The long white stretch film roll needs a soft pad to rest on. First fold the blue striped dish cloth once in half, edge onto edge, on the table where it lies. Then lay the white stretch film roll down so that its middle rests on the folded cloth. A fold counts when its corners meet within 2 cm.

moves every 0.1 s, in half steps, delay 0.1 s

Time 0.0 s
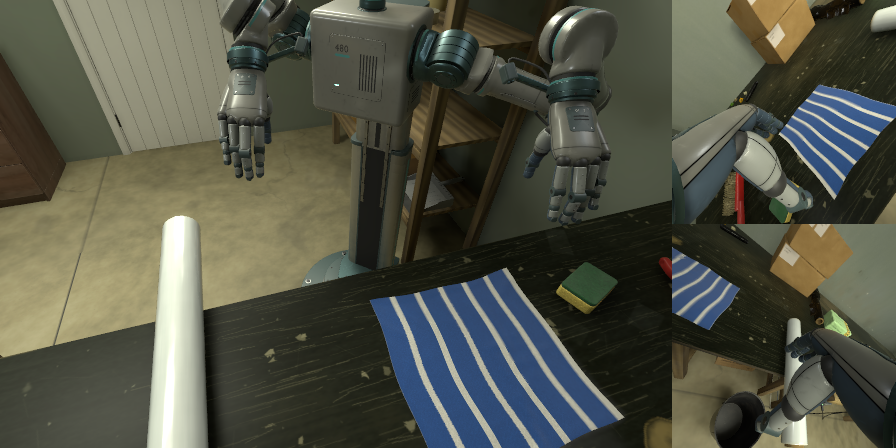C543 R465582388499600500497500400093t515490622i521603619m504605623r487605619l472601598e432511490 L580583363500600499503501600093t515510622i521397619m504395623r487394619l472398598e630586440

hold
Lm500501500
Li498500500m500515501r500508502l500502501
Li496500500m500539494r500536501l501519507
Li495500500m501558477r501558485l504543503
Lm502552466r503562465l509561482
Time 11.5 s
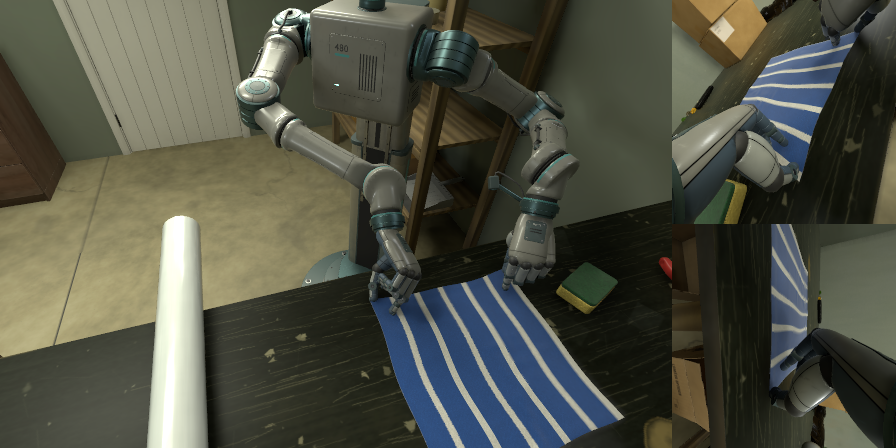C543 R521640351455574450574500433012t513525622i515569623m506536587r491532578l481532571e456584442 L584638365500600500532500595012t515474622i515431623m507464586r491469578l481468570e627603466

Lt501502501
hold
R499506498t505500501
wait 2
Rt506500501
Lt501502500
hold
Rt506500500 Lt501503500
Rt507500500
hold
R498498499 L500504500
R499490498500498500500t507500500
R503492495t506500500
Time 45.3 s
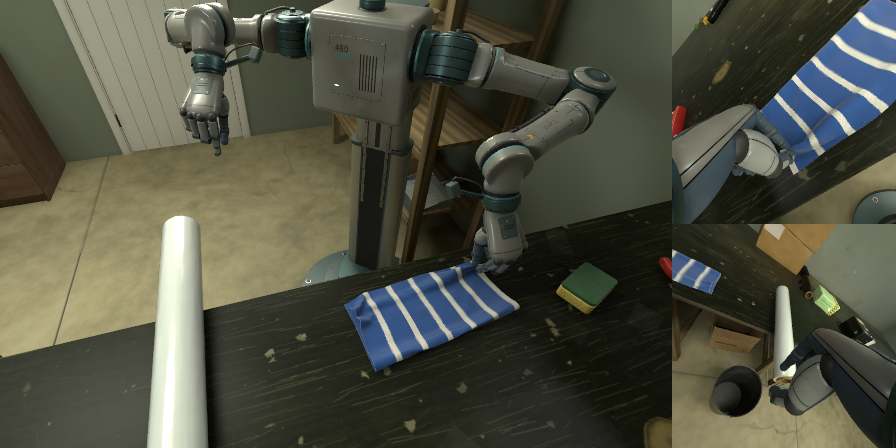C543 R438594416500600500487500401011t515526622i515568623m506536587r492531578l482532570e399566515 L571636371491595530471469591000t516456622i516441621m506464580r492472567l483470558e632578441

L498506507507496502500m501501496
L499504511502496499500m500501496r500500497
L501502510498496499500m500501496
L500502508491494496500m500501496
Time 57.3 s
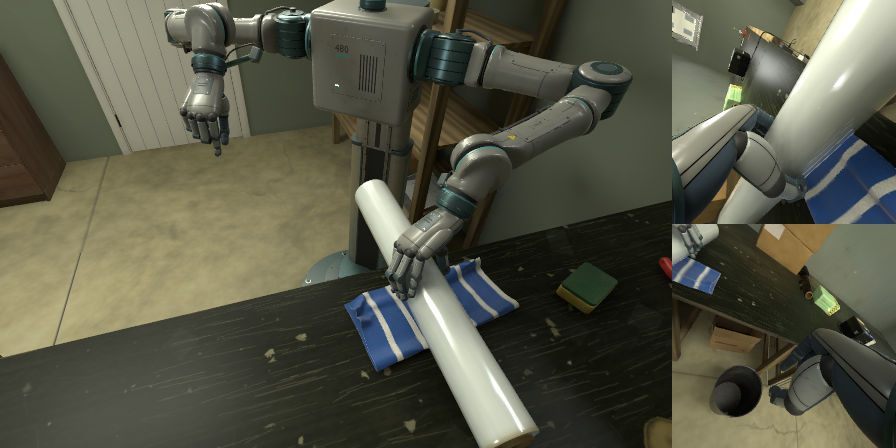C543 R438594416500600500487500401011t515526622i515568623m506536587r492531578l482532570e399566515 L537623349511593464596500529069t515496623i521412623m504413623r488412619l472418606e624569423

L526544504500500500500
L515540502
L511532503
L505514503t499465493l500502500
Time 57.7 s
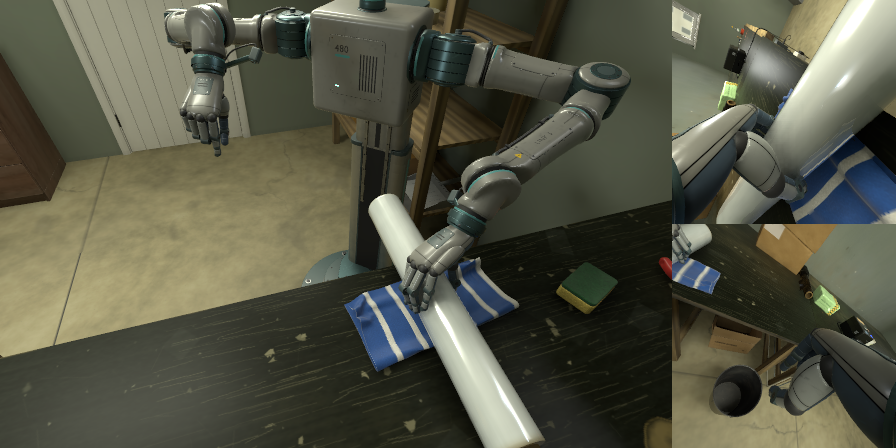C543 R438595416500600500487500401011t515526622i515568623m506536587r492531578l482532570e399566515 L541633349511593464596500529069t514496623i522412623m504413623r488412619l472418606e625570425

hold
L501502502
Lt501465493l500497499
L500496500500500500500r500506500l501500500
hold
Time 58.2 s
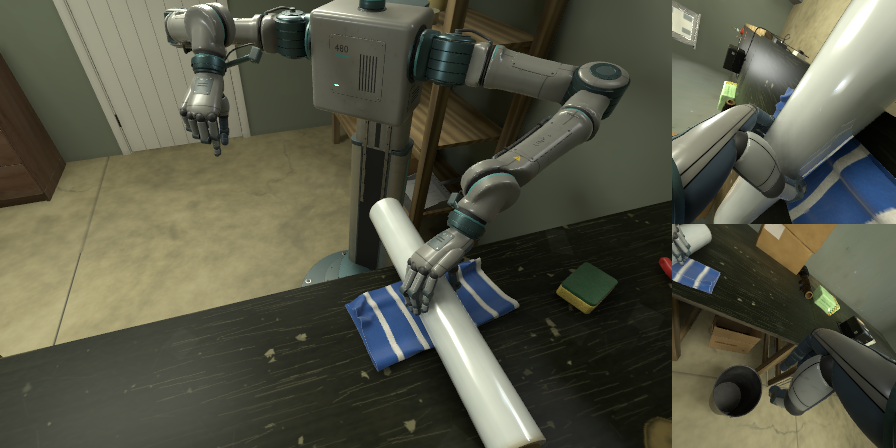C543 R438595416500600500487500401011t515526622i515568623m506536587r492531578l482532570e399566515 L541633349511593464596500529069t514496623i521412623m504413623r488412619l473417606e625570425

Lm500510499l500496499
hold
L501496502
hold
Lt502465493l500497499
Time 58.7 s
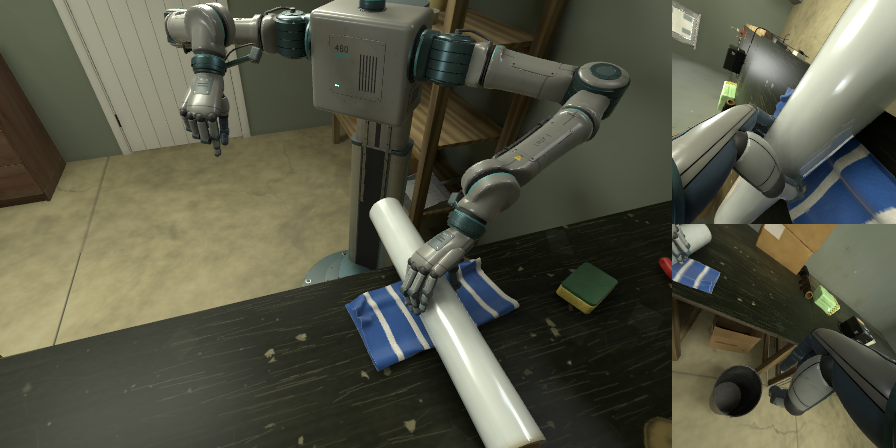C543 R438595416500600500487500401011t515526622i515568623m506536587r492531578l482532570e399566515 L541633349511593464596500529069t515496623i522412623m504413623r488412619l472411604e625570425

hold
Lt502466494i499519500
L500500500t500484499i500509501m500505500r500503500l500501500
Lt499500500i500499500m500499500r500499500
Lt500502500i500498500m500497500r500497500l500499500
Lt500504500i500497500m500495500r500495500l500497499
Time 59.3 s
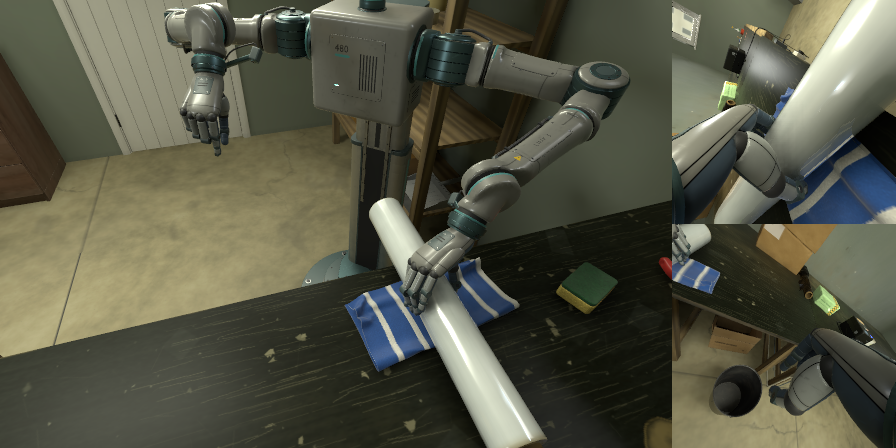C543 R438594416500600500487500401011t515526622i515568623m506536587r492531578l482532570e399566515 L541633349511593464596500529074t515499623i522409622m504412623r488411619l472411604e625570425

Lt500509499i500491498m500489500r500489500l499491496
Lt500512498i500487496m500487499r500490501l500492497
Lt500507499i500490497l499493497
Lt500502500i500496499m500495500r500496500
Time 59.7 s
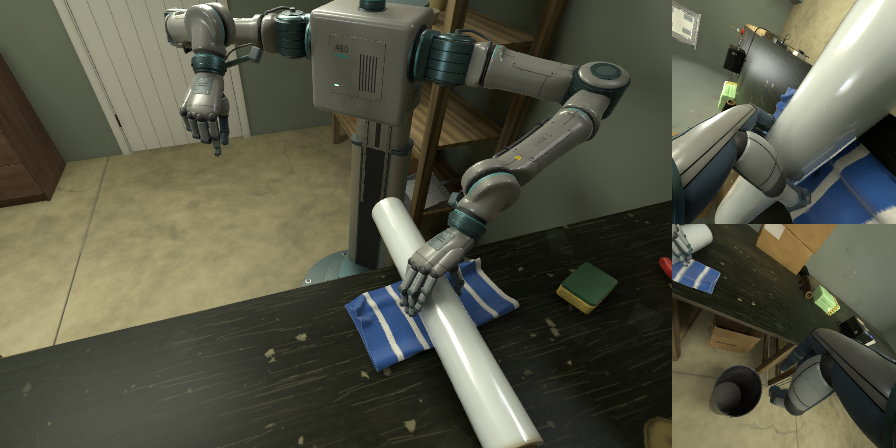C543 R438595416500600500487500401011t515526622i515568623m506536587r492531578l482532570e399566515 L541633349511593464596500529093t514510622i522398619m504399623r488400620l472402600e625570425

L500490500t500498500r500497499l500498499
L500476500
L500452500i500501500r500499500
L500430500
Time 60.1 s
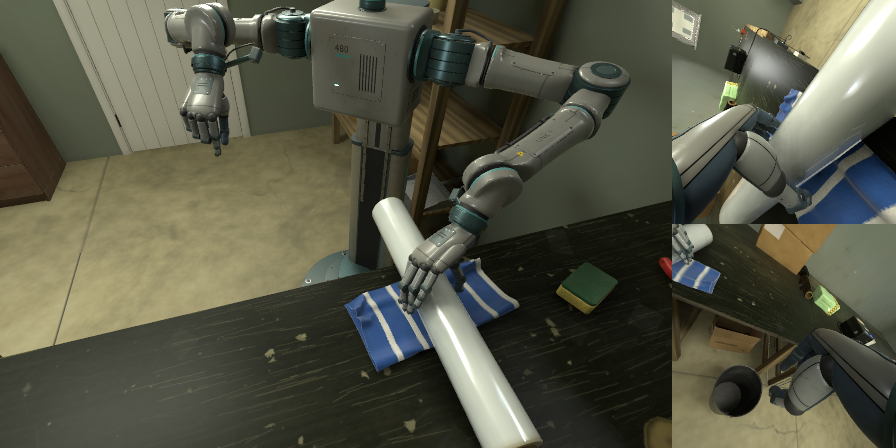C543 R438595416500600500487500401011t515526622i515568623m506536587r492531578l482532570e399566515 L541627349511593464596500529093t515508622i522398620m504397623r487397619l472400600e626570426

L500418508
L504414522
L507420535
L509436549
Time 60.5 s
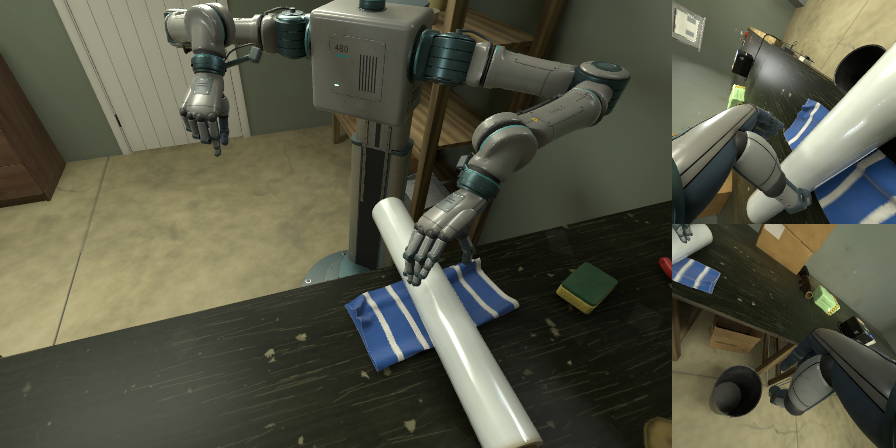C543 R438595416500600500487500401011t515526622i515568623m506536587r492531578l482532570e399566515 L542610354511593464596500529093t515508622i522399619m504397623r488397620l472400599e628571430

L508456547
L507472533
L503486518502500499500
hold
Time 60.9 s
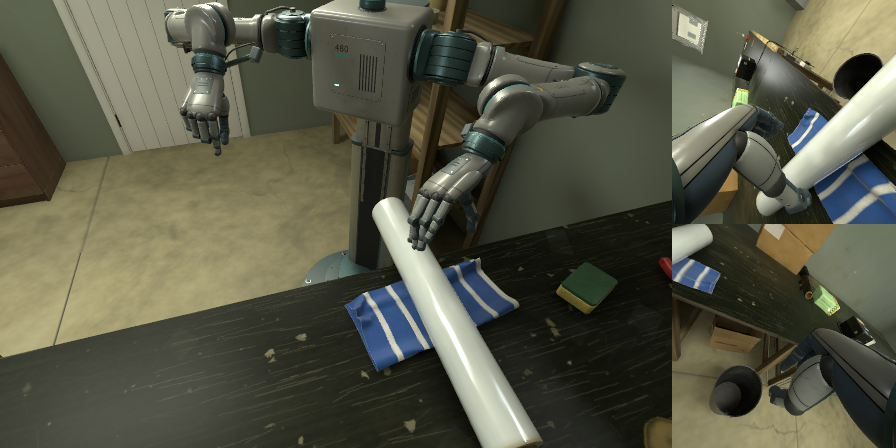C543 R438594416500600500487500401011t515526622i515568623m506536587r492531578l482532570e399566515 L544603362511593464596500529093t515508622i522399619m504397623r488397620l472400599e630573435

L500500500
hold
hold
hold
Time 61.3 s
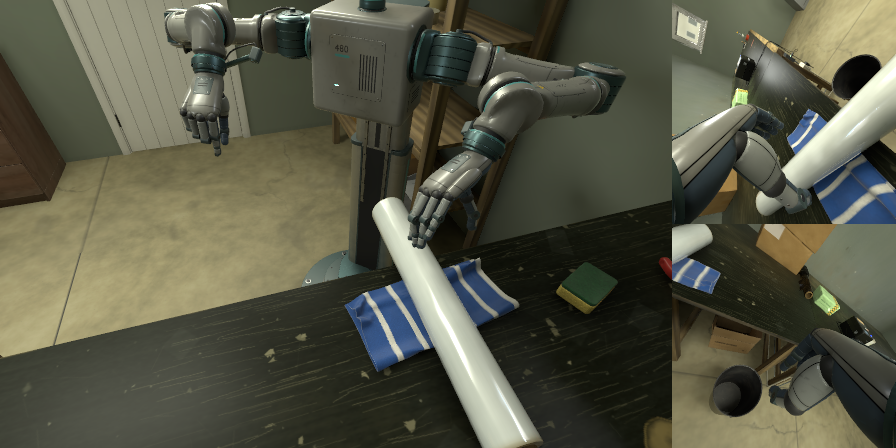C543 R438594416500600500487500401011t515526622i515568623m506536587r492531578l482532570e399566515 L544603362511593464596500529093t515508622i522399619m504397623r488397620l472400599e630573435

hold
hold
hold
hold
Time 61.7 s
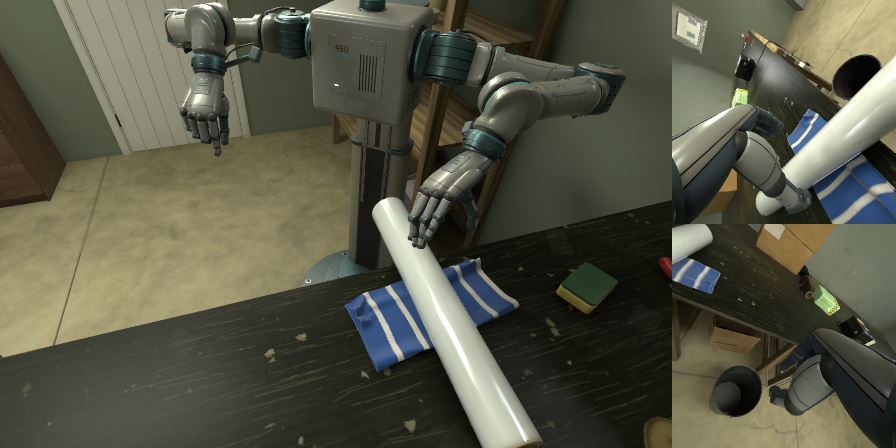C543 R438594416500600500487500401011t515526622i515568623m506536587r492531578l482532570e399566515 L544603362511593464596500529093t515508622i522399619m504397623r488397620l472400599e630573435

done
